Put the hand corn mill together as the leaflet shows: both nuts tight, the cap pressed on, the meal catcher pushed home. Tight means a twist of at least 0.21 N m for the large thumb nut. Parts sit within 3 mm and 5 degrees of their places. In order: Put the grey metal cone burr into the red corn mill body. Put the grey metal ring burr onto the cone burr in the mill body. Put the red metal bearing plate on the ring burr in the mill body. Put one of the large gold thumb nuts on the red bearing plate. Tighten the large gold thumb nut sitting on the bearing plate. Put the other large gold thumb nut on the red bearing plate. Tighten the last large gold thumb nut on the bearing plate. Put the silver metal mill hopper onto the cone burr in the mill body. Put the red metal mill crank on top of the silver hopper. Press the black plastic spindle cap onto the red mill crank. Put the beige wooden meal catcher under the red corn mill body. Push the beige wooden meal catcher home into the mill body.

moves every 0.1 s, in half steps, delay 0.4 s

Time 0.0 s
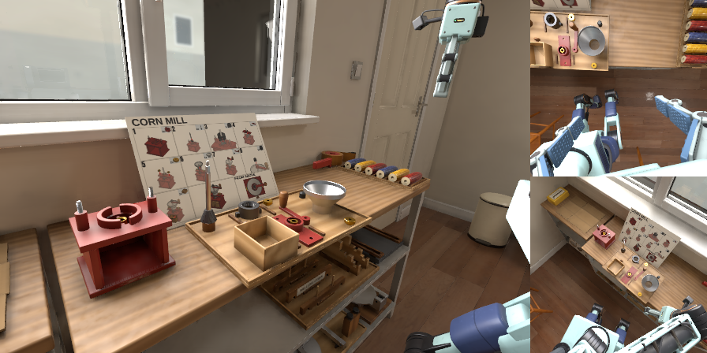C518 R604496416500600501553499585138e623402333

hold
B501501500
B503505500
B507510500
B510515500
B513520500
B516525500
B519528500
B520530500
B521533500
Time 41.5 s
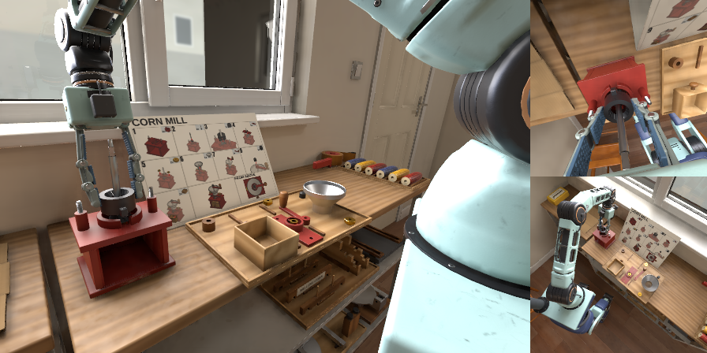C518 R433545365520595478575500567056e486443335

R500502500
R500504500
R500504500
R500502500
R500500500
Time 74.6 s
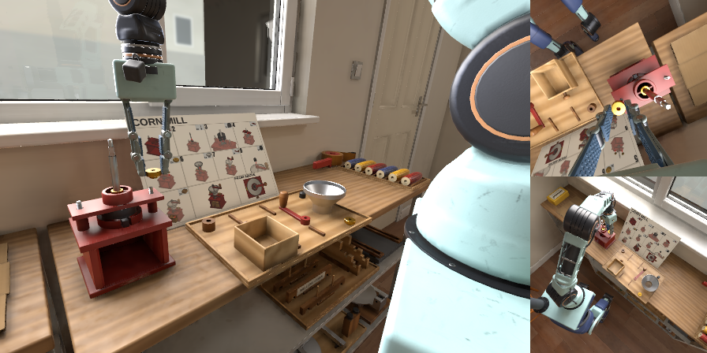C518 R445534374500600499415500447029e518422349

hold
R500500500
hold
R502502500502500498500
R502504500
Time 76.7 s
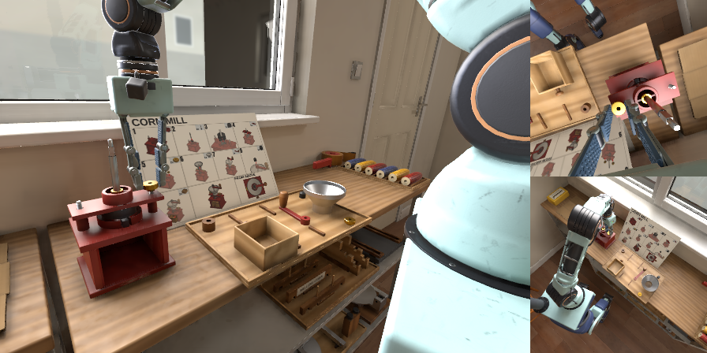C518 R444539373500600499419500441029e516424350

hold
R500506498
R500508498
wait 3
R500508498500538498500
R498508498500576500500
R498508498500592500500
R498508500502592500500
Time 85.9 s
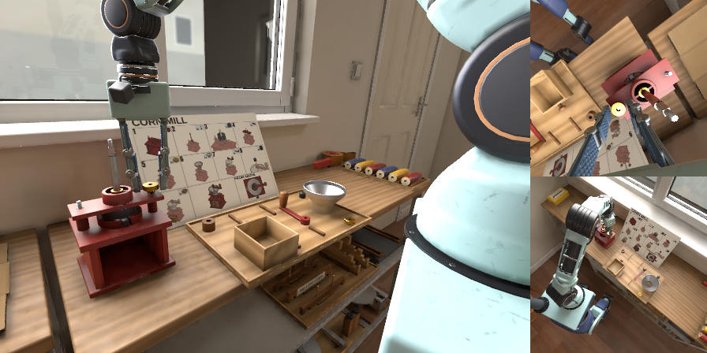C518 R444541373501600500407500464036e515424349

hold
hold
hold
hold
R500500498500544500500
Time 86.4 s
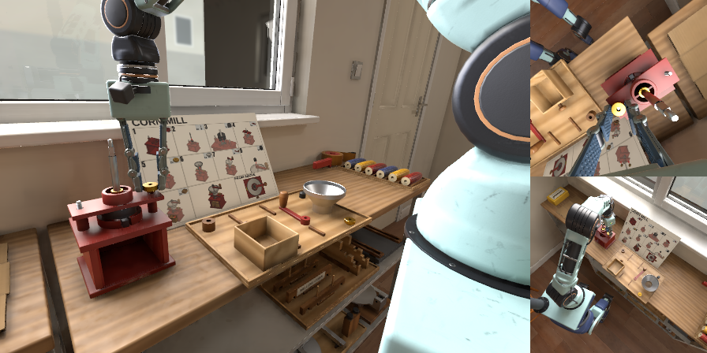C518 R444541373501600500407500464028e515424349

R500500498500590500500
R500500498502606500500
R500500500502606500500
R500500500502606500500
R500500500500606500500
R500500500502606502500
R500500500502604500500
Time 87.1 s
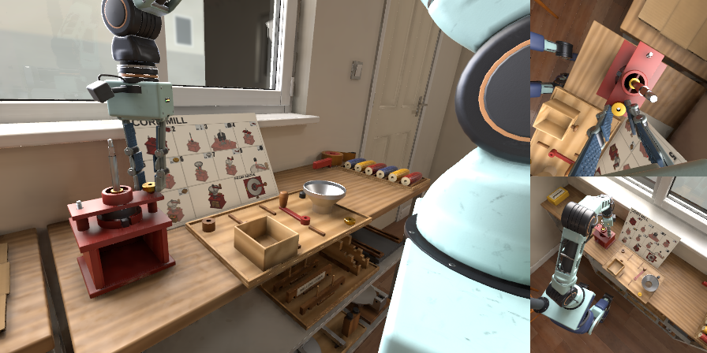C518 R444541374500600500401500517028e512423345

R500498500502604500500
R500498500502606502500
R500498500502606502500
R500500500502608500500
R500500498502604500500
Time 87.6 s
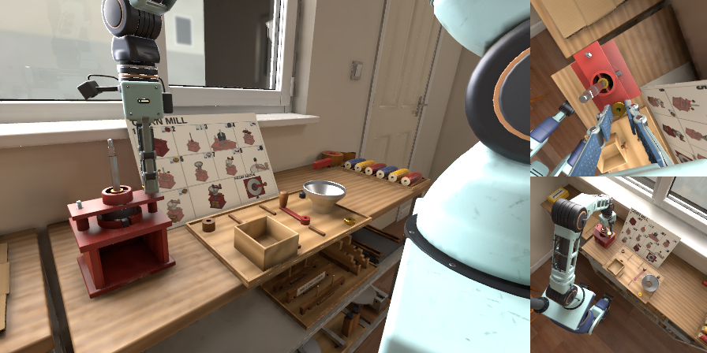C518 R444541374500600501462500593028e508422339

R500498498502604500500
R500500498502606500500
R500500500502606500500
R500500500502606500500
R500500500502606500500
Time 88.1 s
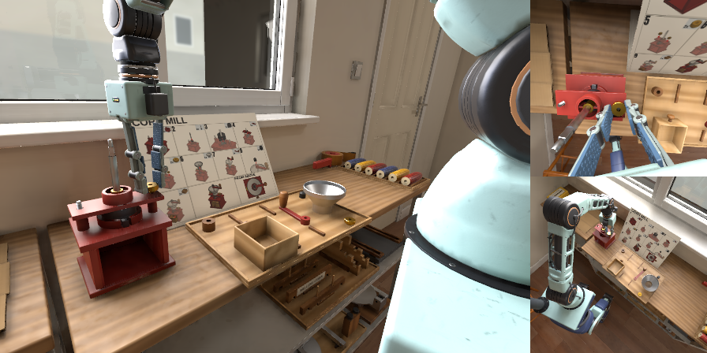C518 R445541375501600501566499575028e504422331

R500498498502606500500e478508467
R498498498502608500500
R498498498502606500500
R500498498502604500500
R500498498502606500500
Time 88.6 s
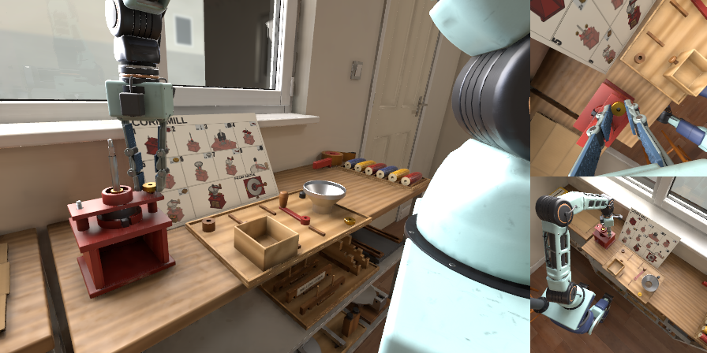C518 R445541374501600500599499484028e499424324

R500498498500606500500
R500498498500606500500
R500496498502606500500
R500496498502606500500
R500496498502598500500
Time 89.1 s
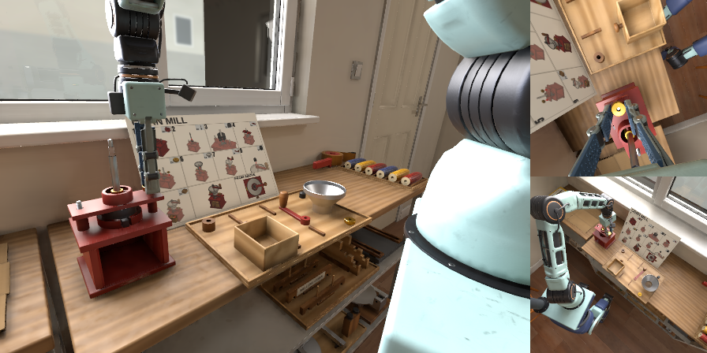C518 R445541374502600500538499408028e494427316

R500496498502562500500
hold
hold
R500496498500500500500
hold
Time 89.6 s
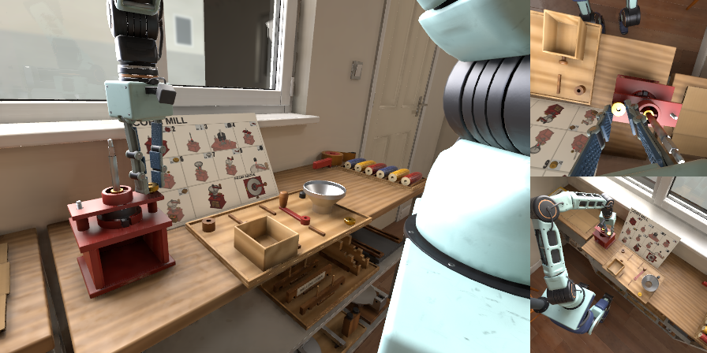C518 R445541373501600499447500415028e490431310

hold
R500496498500498500515
R500496498500498500508
hold
hold
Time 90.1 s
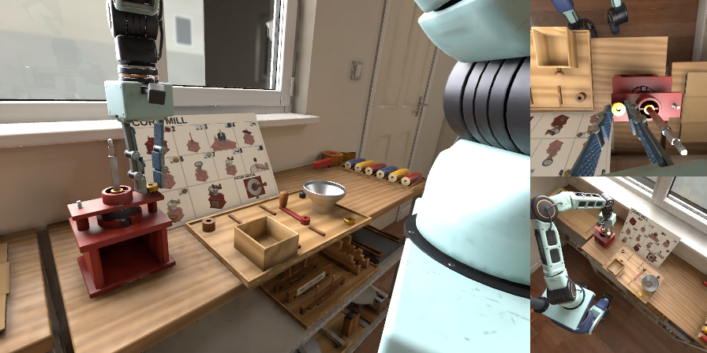C518 R445541373501600499444500417028e489431310

hold
hold
R500502500500454500500
R500500500500410500500
R500498502500394500500
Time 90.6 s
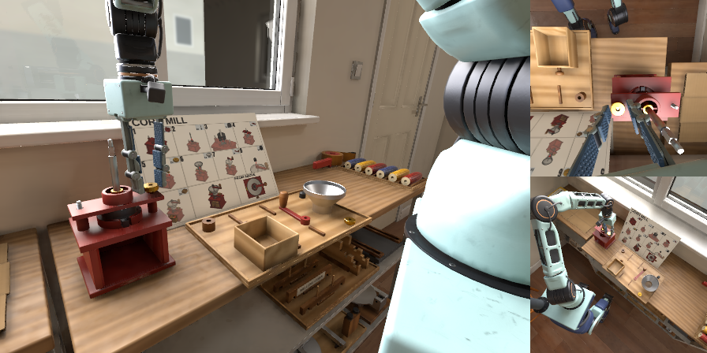C518 R445541373501600499444500417036e490430310

R500500500500394500500
R500500500500394500500
R500500500498392498500
R500500502498394498500
R500500502498396500500
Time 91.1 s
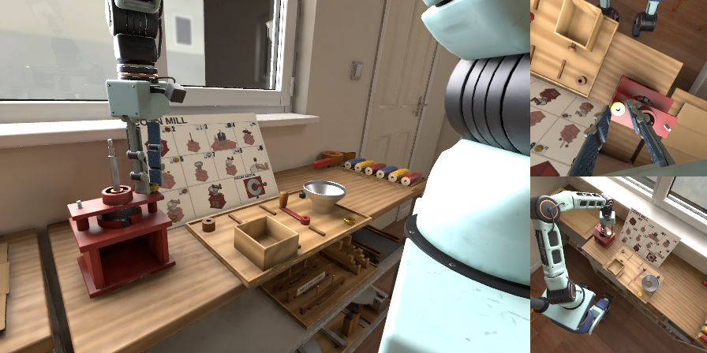C518 R445541373501600500494500400036e493428314

R500498500498394500500
R500500500500394500500
R498500500500394500500
R500500500498394500500
R500500500498394498500
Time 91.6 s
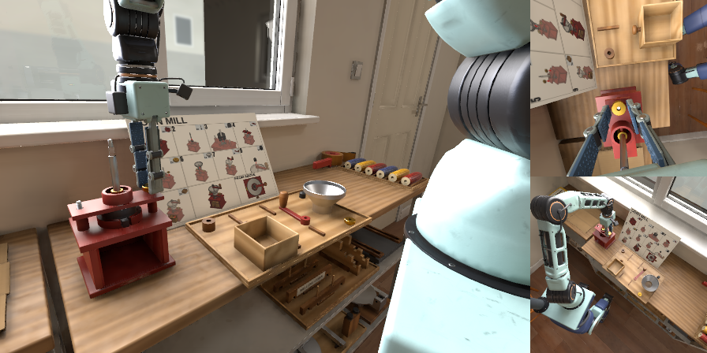C518 R445541374502600500587499451036e499424323

R500500500500394498500
R500500498498394500500
R500500500498396500500e513498518
R500500502498396500500
R500500500500394500500
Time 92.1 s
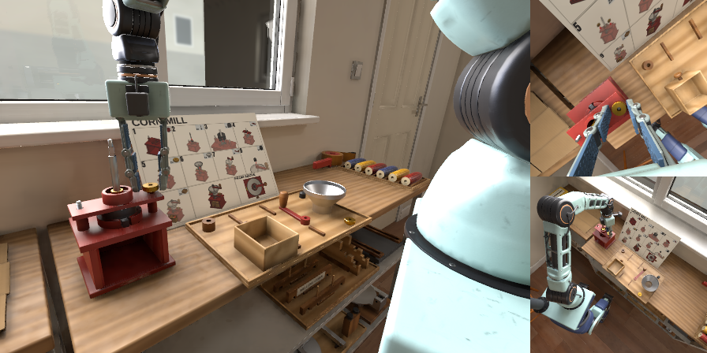C518 R445541375502600501587498549036e503423330

R502500500500396500500
R502500500500396498500
R500500500498394498500
R498500500498394500500
R500500500498396500500
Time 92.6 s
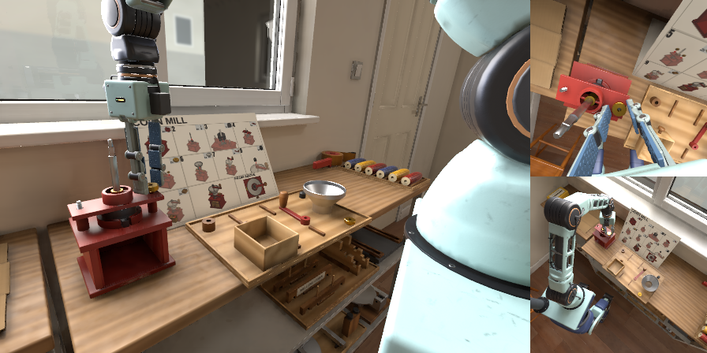C518 R444541375500600501505499600036e507422336

R502500500500394500500
R500500502500392500500
R500500500498396498500
R500500500498394498500
R500500500500402500500
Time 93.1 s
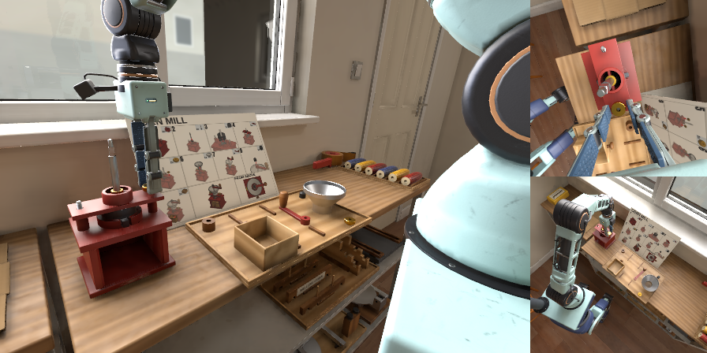C518 R444541374500600500425500566036e510423341

R500500500500440500500
R500500498500478500500
hold
R500500500
hold
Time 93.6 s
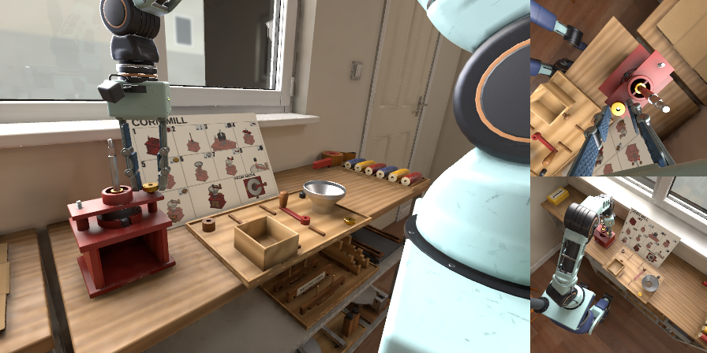C518 R444541373501600500405501467036e514424349

R500502500
R500502500500500500464
R500502500
hold
hold
hold
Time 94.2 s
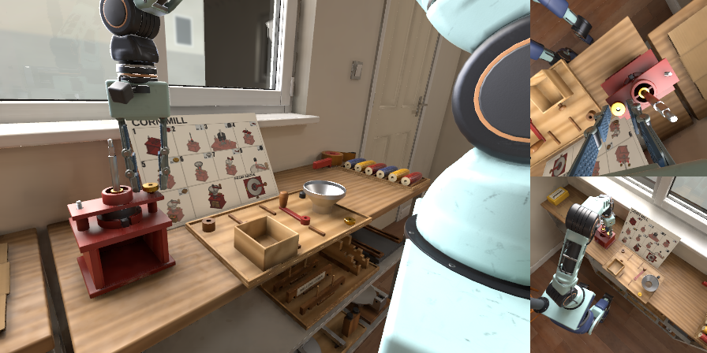C518 R444541373501600500407501464036e514424349

hold
hold
hold
R500500498500546502500
R500502498500590502500
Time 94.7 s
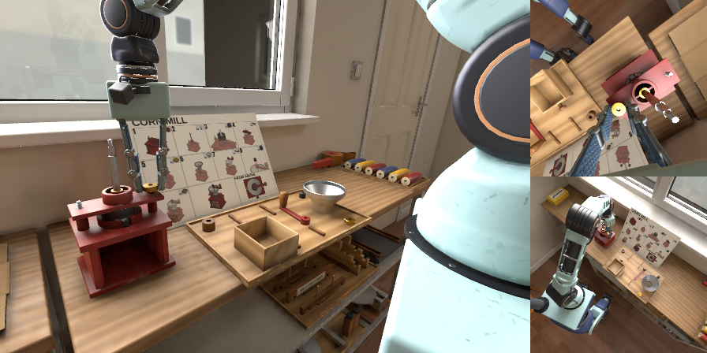C518 R444541373501600500407501464028e514424349

R500500498500606500500
R500500500500606500500
R500500500502606502500
R500500500502606502500
R500500498502606500500
R500500498502604500500
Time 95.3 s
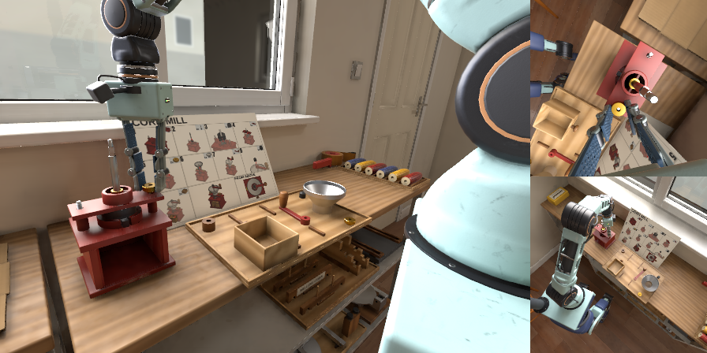C518 R444541374500600500401500517028e512424345

R500500498502606502500
R500500498502606502500
R500500498502606500500
R500500498502606500500
R500500498502606500500
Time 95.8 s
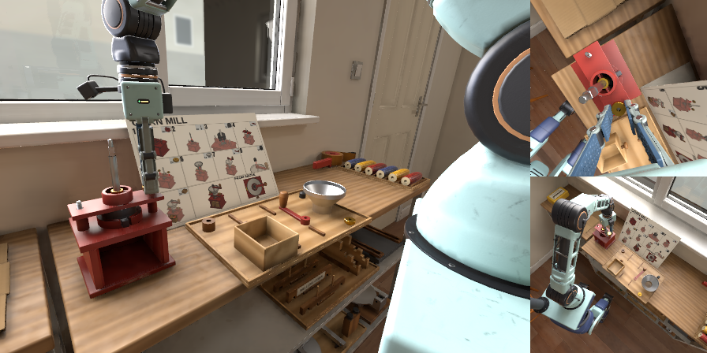C518 R444541374500600500471500596028e508422337

R500500498502606500500
R500500498502604500500
R500500498502604500500
R500500498502606500500e478506467
R500500498502606500500
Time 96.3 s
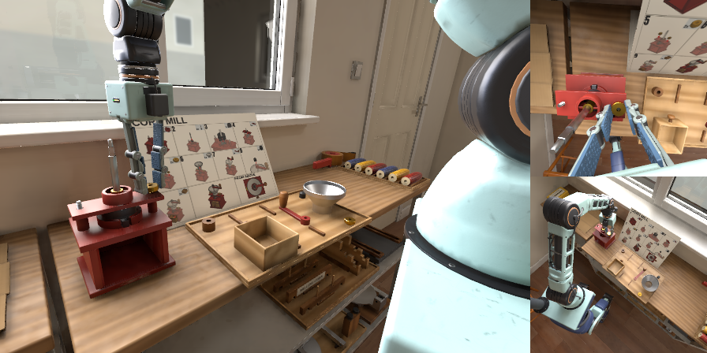C518 R445541375500600501559499581028e505422332

R500500498502606500500
R500500498500604500500
R500500498500606500500
R500500498500606500500
R500500498502606500500
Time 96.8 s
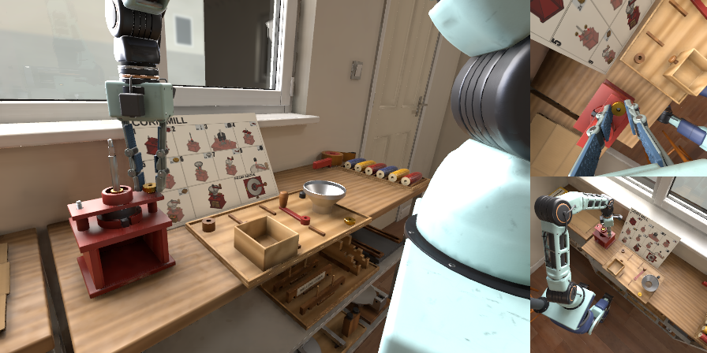C518 R445541374501600501599499484028e499424323

R500498498502608500500
R500500498502608500500
R500500498502606500500
R500500498502606500500
R500500498502598500500
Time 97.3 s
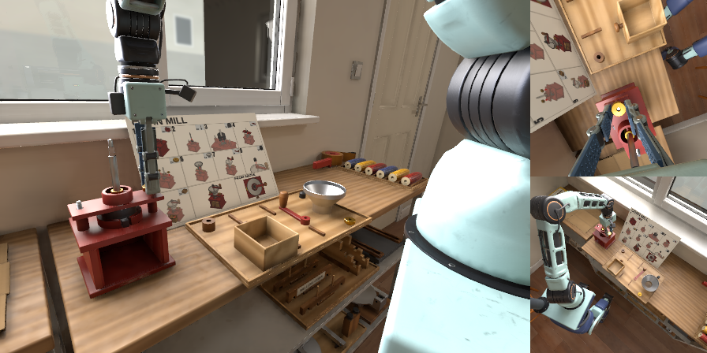C518 R445541374502600500538499408028e494427316

R500500498502562500500
hold
hold
hold
R500500498502500500515
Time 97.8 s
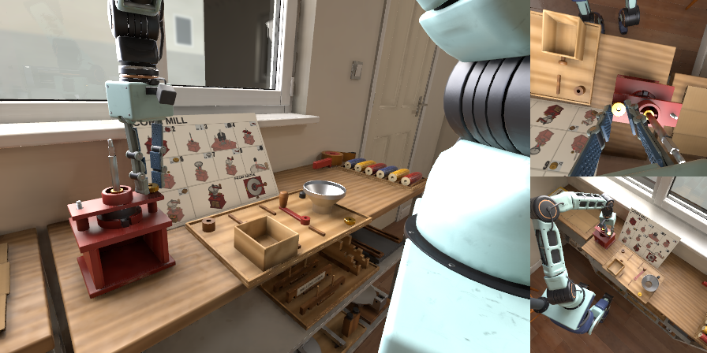C518 R445541373501600499452499412028e490430311

R500500498502500500508
R500500500
R500500500500498498500
hold
hold
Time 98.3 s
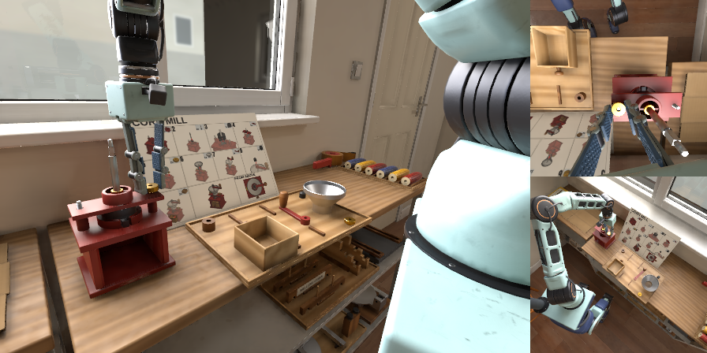C518 R445541373500600499444500417038e490431310

hold
hold
R500500502500456500500
R500500502498410500500
R500500502498394500500
R500500500500394500500
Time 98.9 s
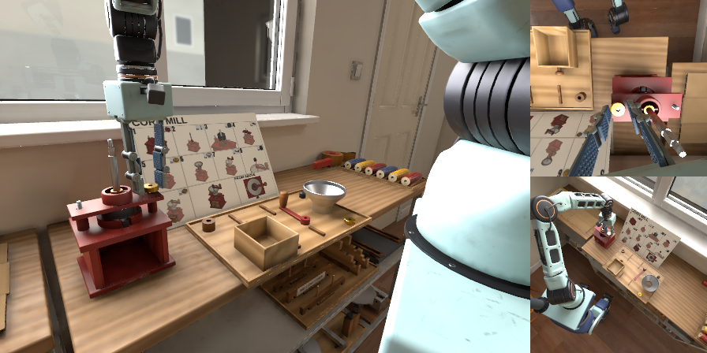C518 R445541373501600500444500417036e489431310

R500500500500394500500
R500500500498394500500
R500500502498394500500
R500500500500394498500
R500498500500394498500
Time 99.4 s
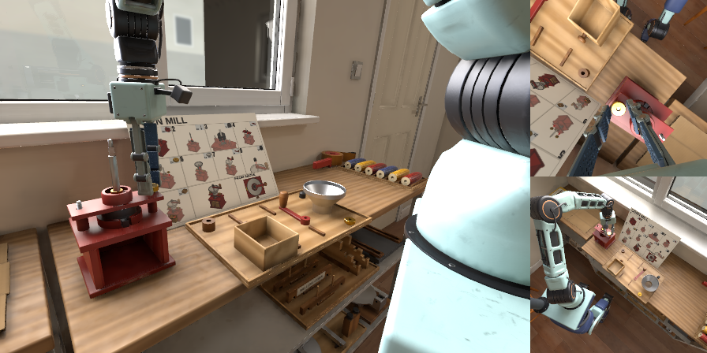C518 R445541373502600500525500403036e494427317

R500500500498396500500
R500500500498396500500e513494520
R500498500498394500500
R500498498498392500500
R500500502500394500500
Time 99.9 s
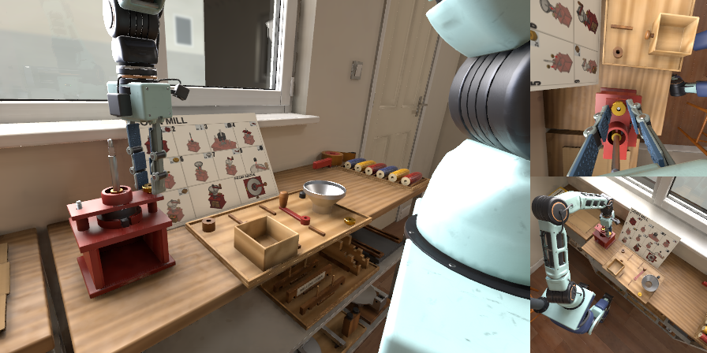C518 R445541374502600501592498461036e498424323

R500500500500396500500
R500500498498396498500
R500500500498394498500
R500500502500394500500
R500500500500396500500
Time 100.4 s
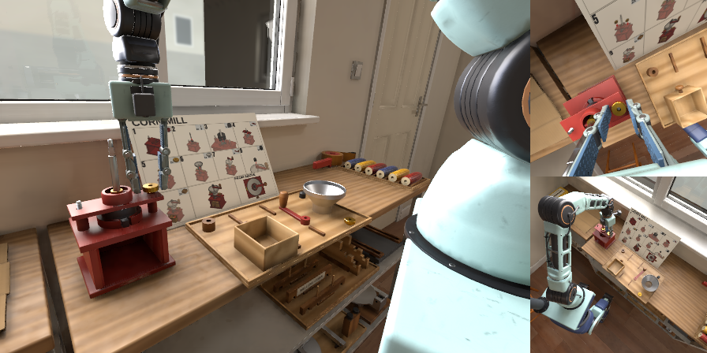C518 R445541375501600502576498565036e504423330

R500500498498396500500
R500500500498394500500
R502500500500394500500
R500500500500394498500
R500500500500394498500
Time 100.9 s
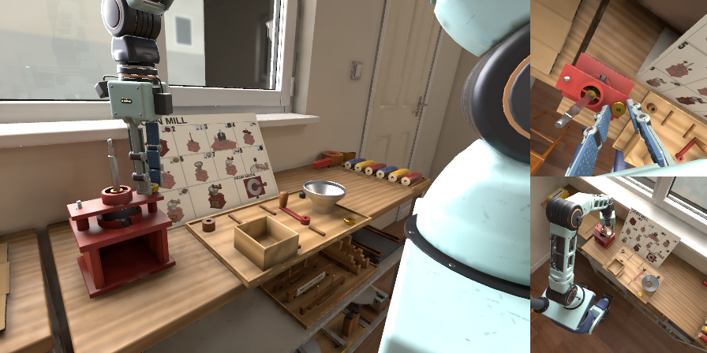C518 R444541374500600501486499599036e508422337

R500502502498394500500
R500502500498394500500
R500500500498394500500
R500500500500402500500
R500500500500438500500
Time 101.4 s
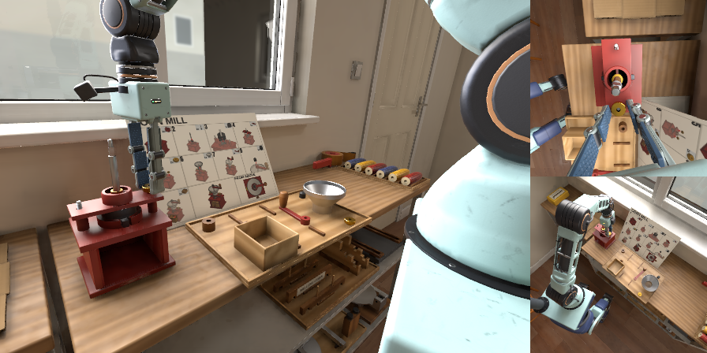C518 R444541374500600501408500540036e512423344

hold
hold
hold
R500500500500500500500
R500500500500500500464
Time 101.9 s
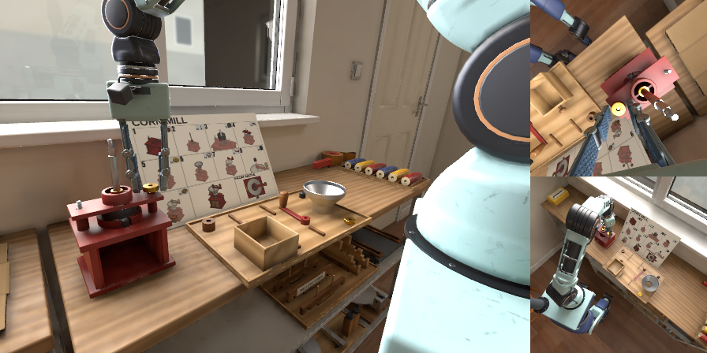C518 R444541373500600500406500465036e515424349

hold
hold
hold
hold
hold
hold
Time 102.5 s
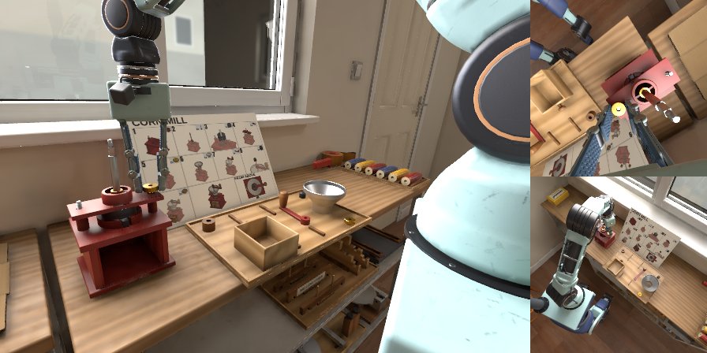C518 R444541373500600500407500464029e515424349

hold
R500500500500544500500
R500500500500590500500
R500500500502606500500
R500500500502606500500
R500500500502604500500
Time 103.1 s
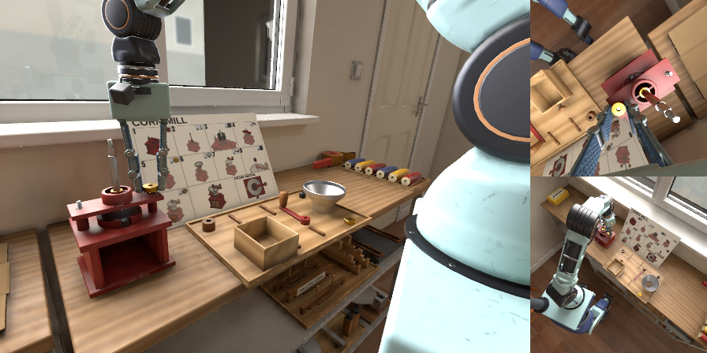C518 R444541373500600500405500468028e515424349

R500502500502606500500
R500502500502608502500
R500500500502606502500
R500500500502606500500
R498500500502606500500
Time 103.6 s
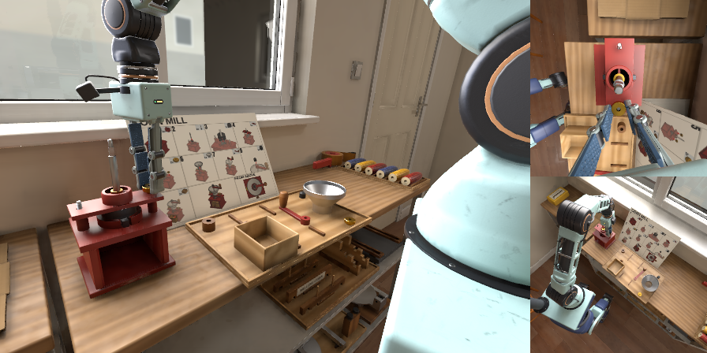C518 R444541374500600500429500570028e510423342

R500500500502608500500
R500500500502604500500e480500467
R500500500502606500500
R498500500504606499500
R498500500504606499500
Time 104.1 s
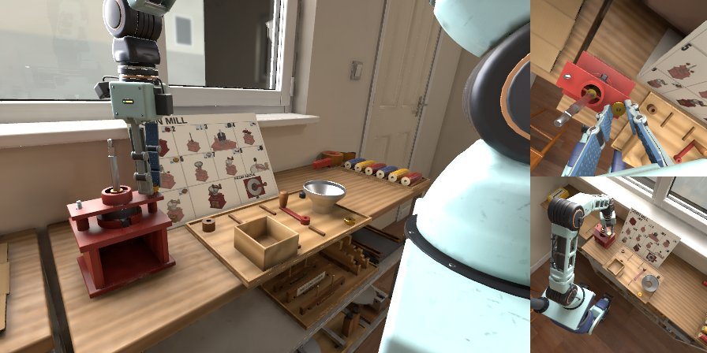C518 R444541375500600500522500598028e506423335

R500500500502606500500
R498500500502606500500
R498500500502606500500
R498500500502608500500
R498500500502604500500
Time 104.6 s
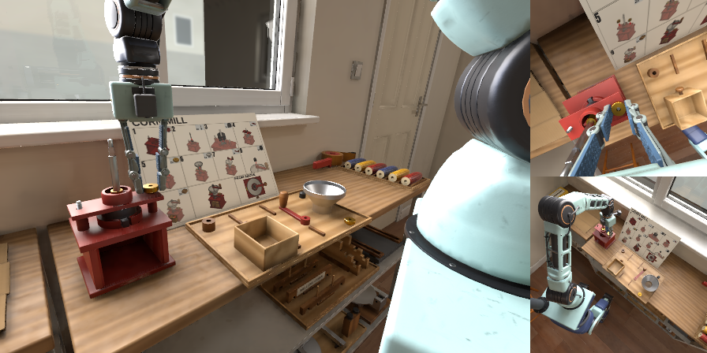C518 R445542375501600501591499542028e502423329

R498500500502604500500
R498500500502606500500
R500500500502606500500
R500500500502606502500
R500500500502608502500
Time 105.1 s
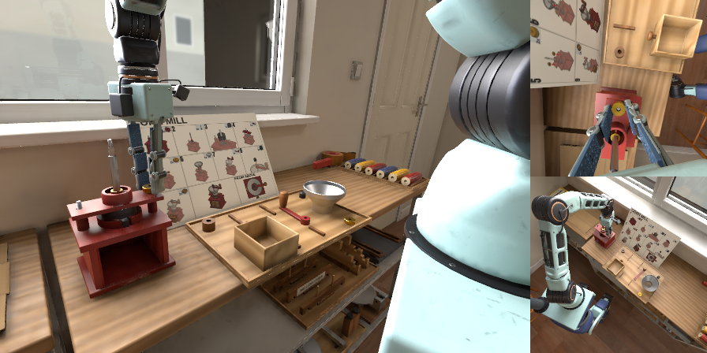C518 R445542374502600500578499438028e497425320

R500500500502606500500
R500500500502604500500
R500500500502598500500
R498500500502562500500
hold
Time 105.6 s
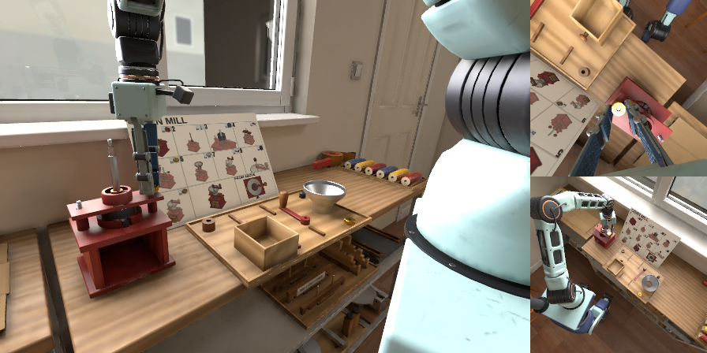C518 R445542373501600499489499401028e492429314

R498498500502502498500
hold
hold
R500500500502500500514
R500500500502500500508
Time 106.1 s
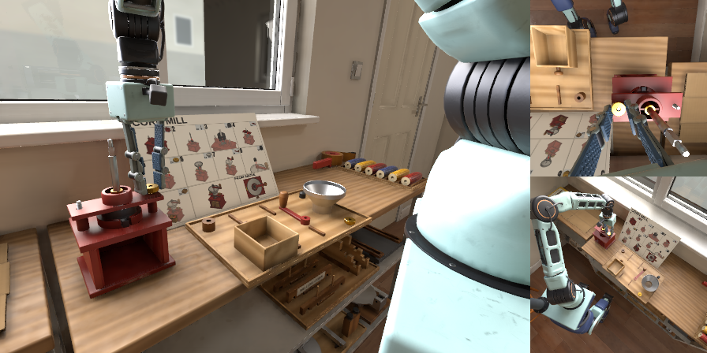C518 R445542373500600499444499417028e489431310

hold
R500500500500498500500
hold
hold
R500500500500456500500
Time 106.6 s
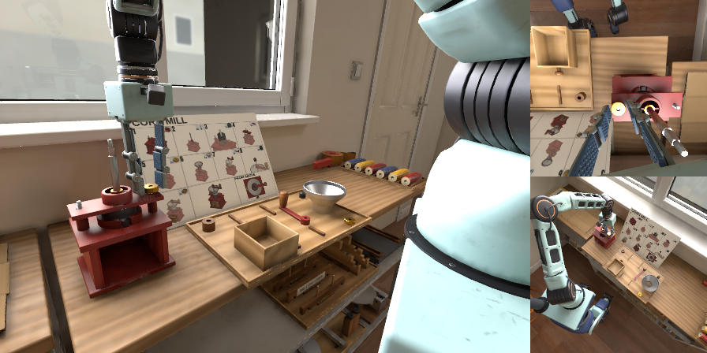C518 R445542373501600499444500417037e489431310

R500500500500410500500
R502500500500396500500
R502500500498392498500
R500498500498394498500
R500500500498394500500
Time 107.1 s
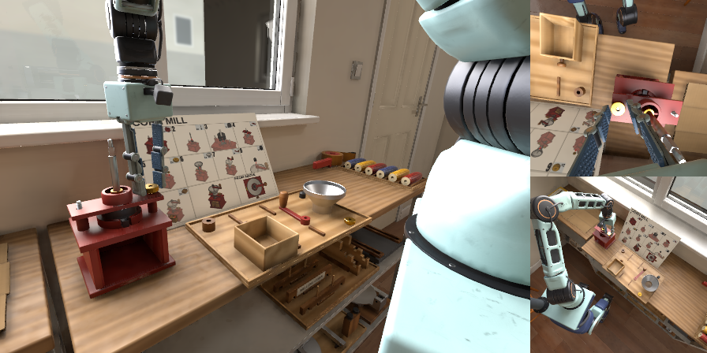C518 R445542373501600500465500406036e490430311

R500500500500396500500
R500500500500396500500
R500500500498394500500
R500500500498394500500
R500500500498396500500
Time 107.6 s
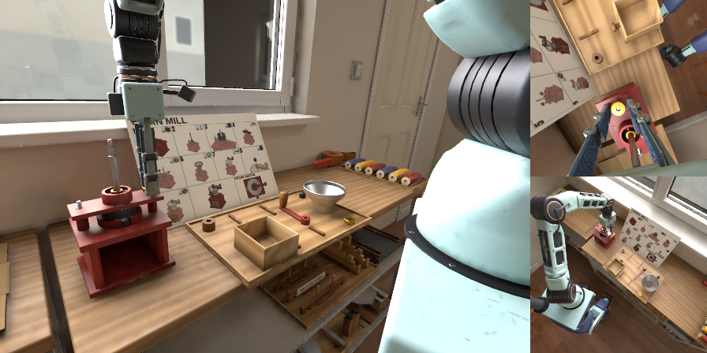C518 R445542374502600500561499421036e495426318

R500500500500394500500
R500500502500394500500e511496518
R500500500498394498500
R500500498498392498500
R500500500500394500500
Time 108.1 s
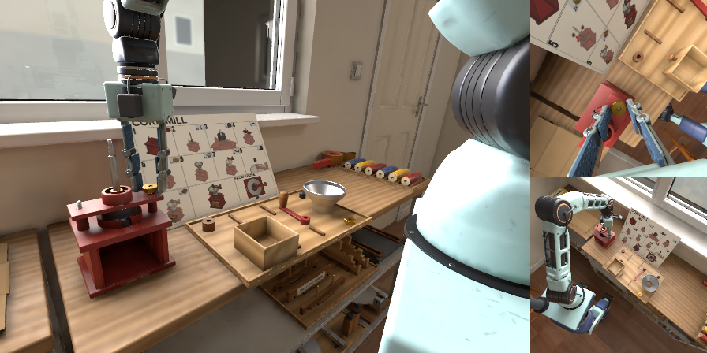C518 R445542374501600501598499519036e501423327

R500500500500394500500
R500498500498396500500
R500498500498396498500
R500500500500396500500
R500502500500394500500
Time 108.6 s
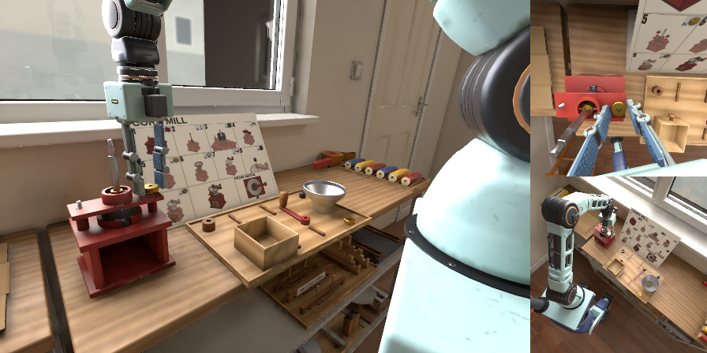C518 R444542374500600502535498594036e505422333

R502500502498394500500
R500500500498392498500
R500500500500394498500
R500500500500394500500
R500500500498396500500
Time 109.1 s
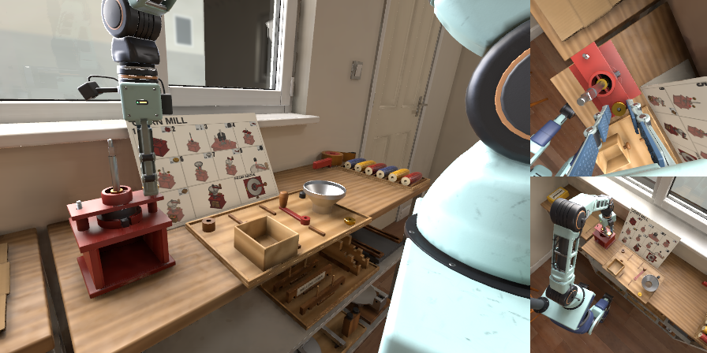C518 R444542374500600501447499585036e508422338

R500500500498394500500
R500500500500404500500
R500500500500440500500
hold
R500500500500498500500
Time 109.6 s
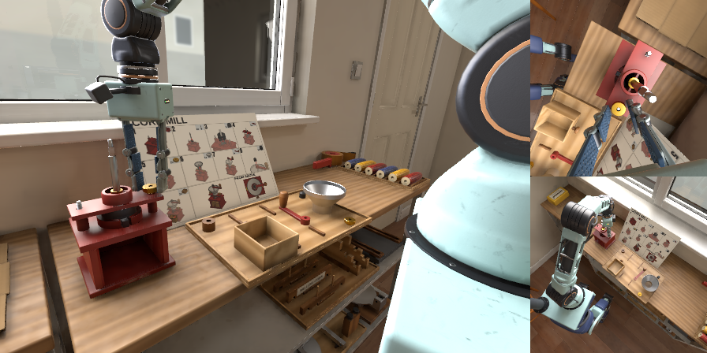C518 R444541373500600500401500490036e513424347

R500500500
hold
R500502500
R500502500500500500491
R500502500
hold
R500500500500500500496
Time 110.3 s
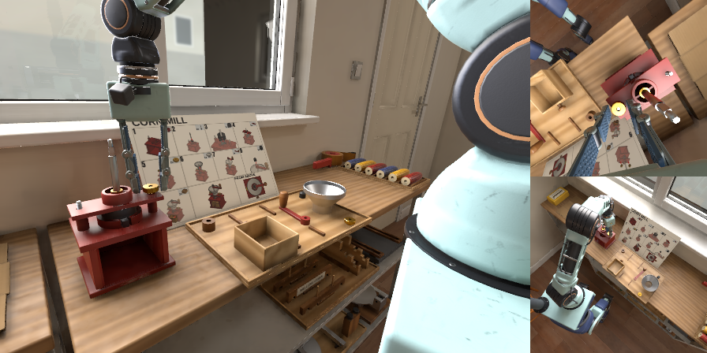C518 R444541373500600500407500464036e515424349

hold
hold
hold
hold
R500500500500546500500
